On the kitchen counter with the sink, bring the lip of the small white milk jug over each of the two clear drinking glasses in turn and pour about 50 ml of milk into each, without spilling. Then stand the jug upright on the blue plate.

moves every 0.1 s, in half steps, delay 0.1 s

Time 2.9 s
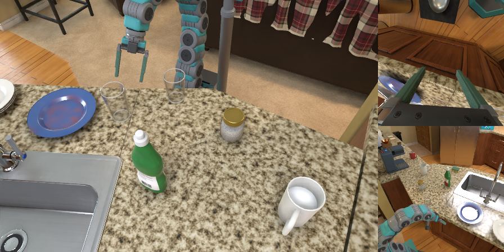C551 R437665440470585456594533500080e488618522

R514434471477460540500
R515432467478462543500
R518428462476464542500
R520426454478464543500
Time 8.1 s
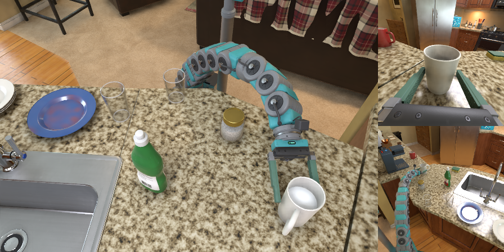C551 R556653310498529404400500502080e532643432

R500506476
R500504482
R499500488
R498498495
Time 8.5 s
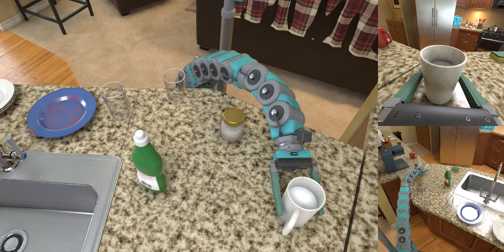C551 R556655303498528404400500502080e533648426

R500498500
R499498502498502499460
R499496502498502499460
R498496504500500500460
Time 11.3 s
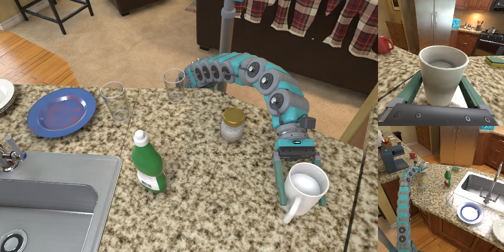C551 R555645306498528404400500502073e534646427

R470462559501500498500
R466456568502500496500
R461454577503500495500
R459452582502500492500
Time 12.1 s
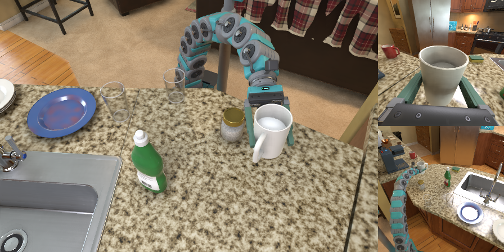C551 R538626339500527404400509503073e514622464

R457470590501500485500e443474579
R455476590501500483500e444478582
R454482589501498483500
R454490589504498482500
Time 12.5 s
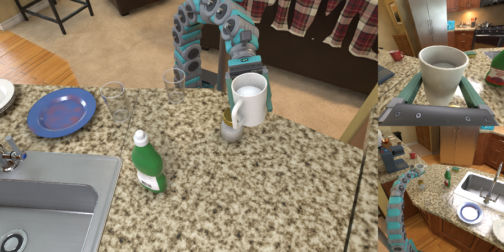C551 R530621356503526404402520503073e504618478

R454498589502500481500
R456512588502500481500
R458520589502500481500
R462522586502502481500
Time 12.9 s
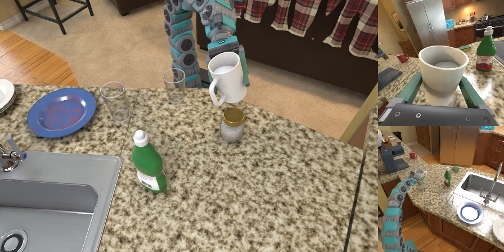C551 R520622376507526404406534502073e491617498

R464530580504508482500
R466532572503512484500
R474528561502512486500
R482526547502512490500
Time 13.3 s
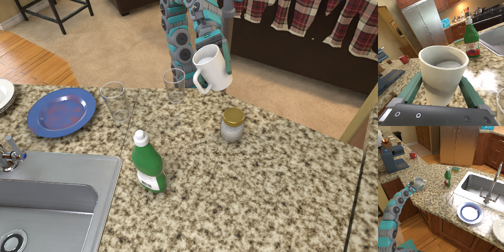C551 R512629394505525403412546507073e487621519

R487516532501510494500
R491508518500508496500
R494504508
hold
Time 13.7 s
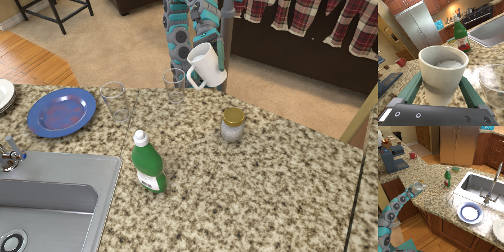C551 R508633402499525403415551514073e491624528

R498500499
hold
hold
hold
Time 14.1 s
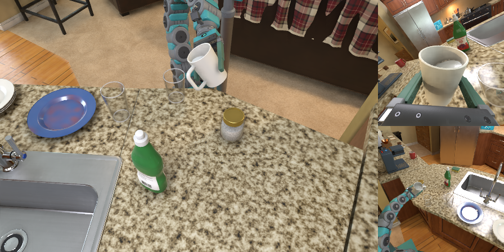C551 R509634402499525403415551514073e491624528

R496498500
hold
hold
hold
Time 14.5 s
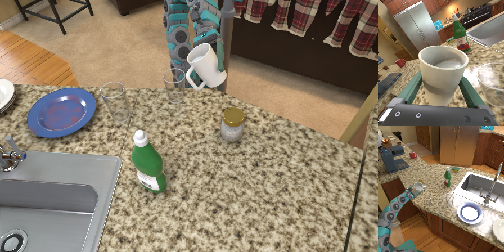C551 R508634402499525403415551514073e491624528

hold
hold
hold
hold
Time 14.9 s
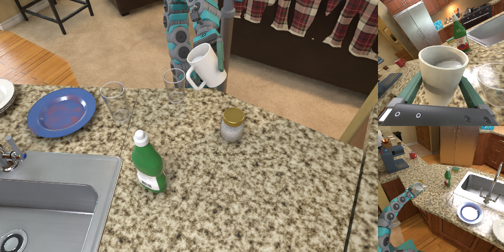C551 R508634402499525403415551514073e491624528

hold
R495508502502500496500
R490518502501502494500
R488522503499502488500
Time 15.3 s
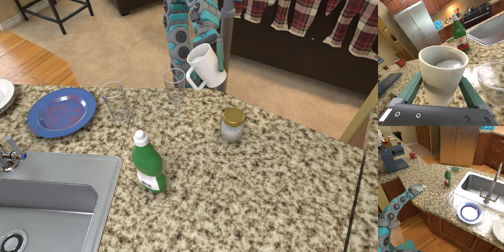C551 R508634402499526403416552515073e490625528

R485522504499500484500
R484516506498498481500
R488508503499500479500
R488500501498500477500
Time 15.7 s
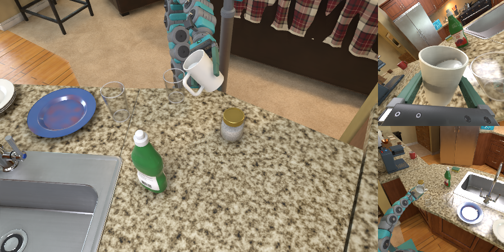C551 R505640403502524403424563514073e489627530

R491492500496500471500
R493484501495500469500
R491482500496500471500
R491486500498500481500
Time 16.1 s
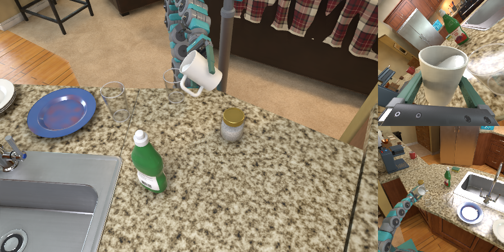C551 R504638403506521402437577512073e486628531

R495492502498500490500
R497496501498500495500
R497496501500500496500
R497494501500500496500
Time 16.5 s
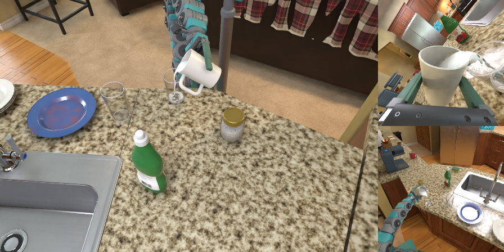C551 R503637403508518402445583511073e484628531

R496494500500500496500
R496496500498500495500
R496496500498500495500
R497496501500500496500
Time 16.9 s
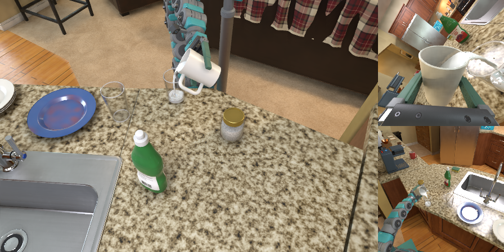C551 R503636403509518402449585510073e484628531

R497494501500500496500
R498494499498500495500
R500498500499500497500
R503506499503500512500
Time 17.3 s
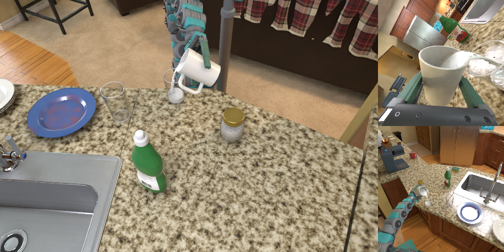C551 R503635403510517402451587510073e483628532

R505512498504500529500
R505514498503500530500
R504516500503500526500
R502512501504500520500
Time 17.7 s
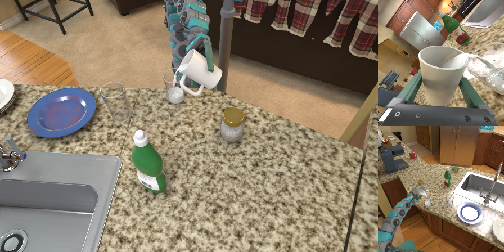C551 R504638403506520402438577512073e486628531

R500506500503500512500
R497502501502500505500
hold
hold
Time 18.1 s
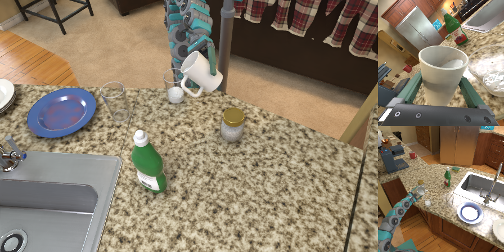C551 R505640403504523403430570514073e487627531

hold
hold
R498498499
hold
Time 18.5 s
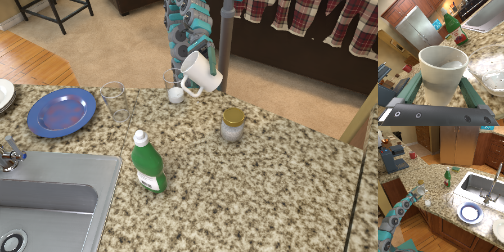C551 R505640403504523403430570514073e487627531

hold
hold
hold
hold
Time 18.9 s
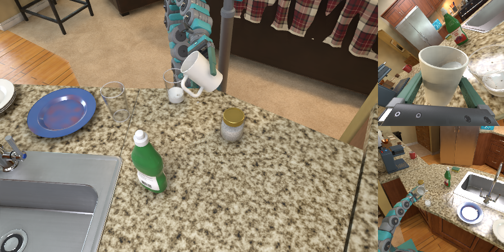C551 R505640403504523403430570514073e487627530

hold
hold
R500490500499500502500
R506482501499498502500
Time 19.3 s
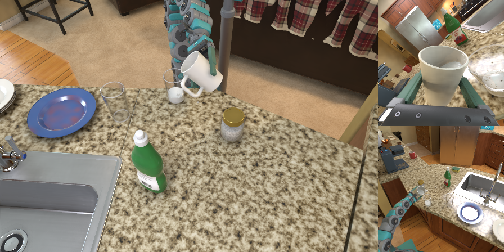C551 R505640403504523403430570514073e487627530

R520470500500492504500
R530458497501488507500
R531444486499484511500
R519436474498482514500
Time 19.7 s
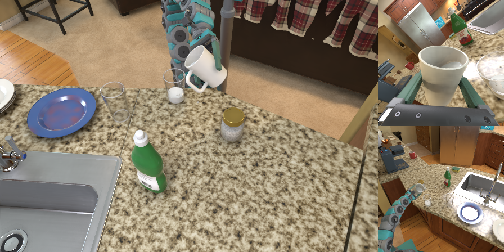C551 R509634403508524403426567510073e484625528

R472456460498492513500
R426474450498504510500
R405488448497512505500
R401492453497516501500
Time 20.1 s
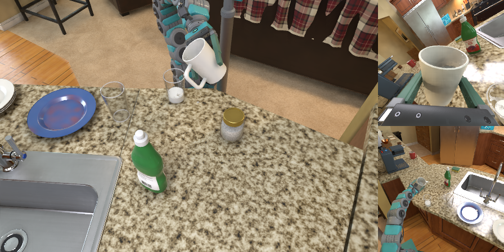C551 R505624394513525404420559505073e473621516

R401496457498516499500
R401502462499516497500
R398510472498516495500
R401514484498514495500
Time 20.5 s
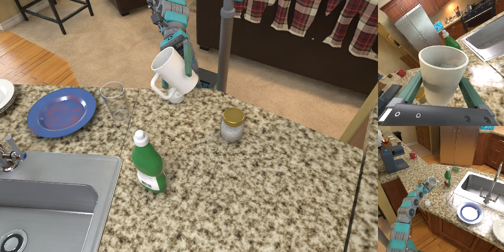C551 R483624383503525403421560513073e467622509

R417514494497512496500
R437512497499508497500
R460508501498506499500
R477504502
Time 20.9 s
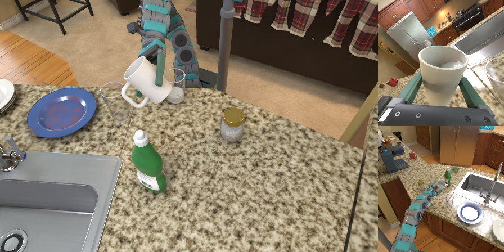C551 R465627380496524403424563518073e460625507

R490500502500502500500
hold
hold
hold
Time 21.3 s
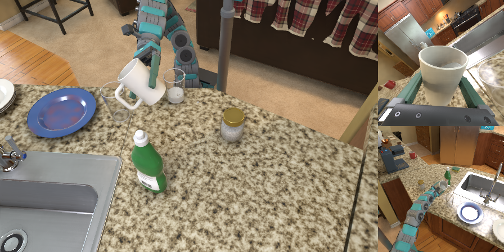C551 R462628380494523403425563520073e460625507

hold
hold
R501498503
hold
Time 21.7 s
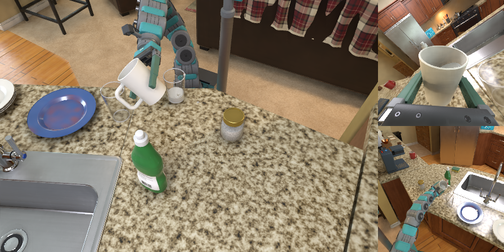C551 R462628380494523403425563520073e460625507

hold
hold
hold
hold
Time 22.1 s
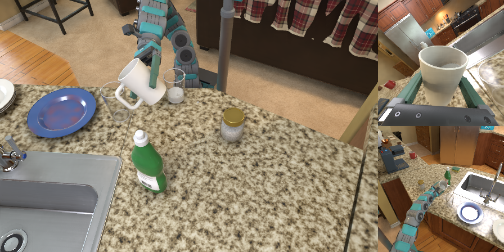C551 R462628380494523403425563520073e460625507

hold
hold
hold
hold
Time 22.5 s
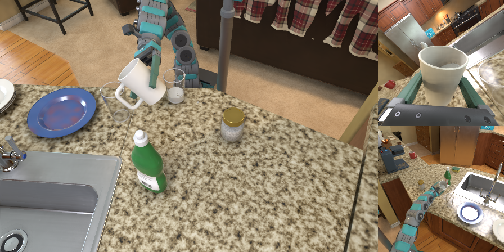C551 R462628380494523403425563520073e460625507

hold
hold
hold
hold
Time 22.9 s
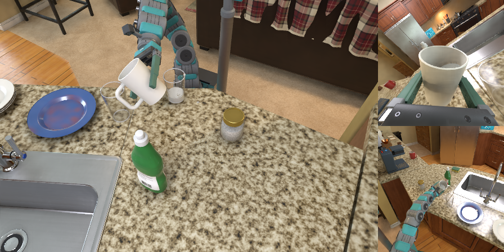C551 R462628380494523403425563520073e460625507

R496502505499500497500
R493506506499500493500
R488512506499500488500
R486516507498500486500
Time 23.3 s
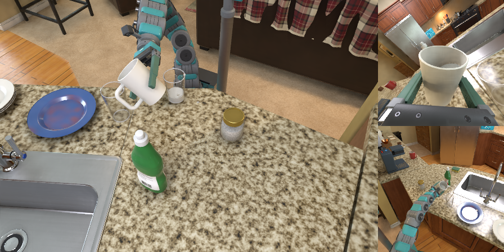C551 R461629381495523403426565519073e459626508

R486516507497500483500
R488510506496500480500
R491498505495500478500
R492490503495500473500
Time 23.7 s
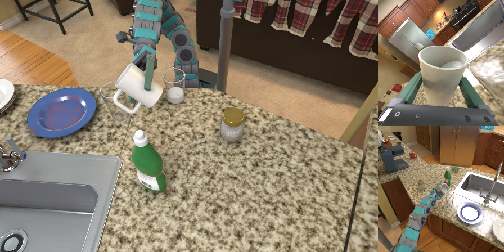C551 R459633382498521402435574518073e456629510

R492486503493500472500
R492486503492500474500
R495490502495500482500
R497494501498500490500
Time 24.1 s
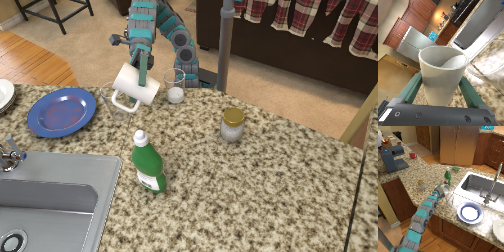C551 R457631382502517401452587514073e452631511

R499496502
R498496504500500496500
R498496504498500495500
R499496502
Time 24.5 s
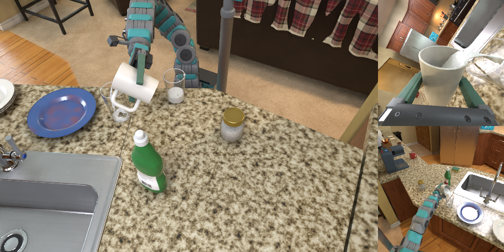C551 R457630382503516401457589513073e451632511

R499496502500500496500
R499494502500500496500
R500496500498500495500
R500496500498500495500
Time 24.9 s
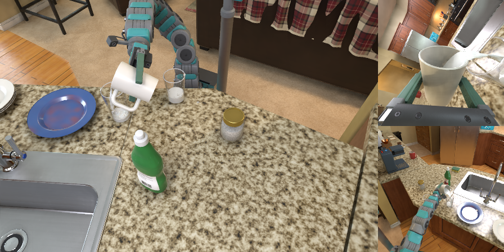C551 R457629382503515401460591513073e451632511

hold
hold
R502504501503500512500
R503510499505500527500
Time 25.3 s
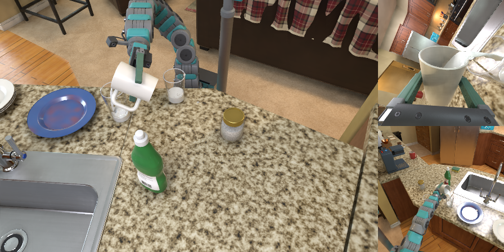C551 R457629382503514401462592512073e451632511

R504512500506500529500
R506512501508500526500
R504510502504500520500
R502506501503500512500
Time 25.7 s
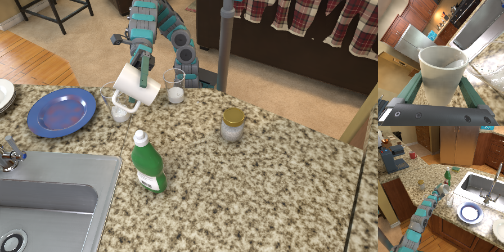C551 R458632382500519402444581516073e453630510

R501502503502500505500
hold
hold
hold
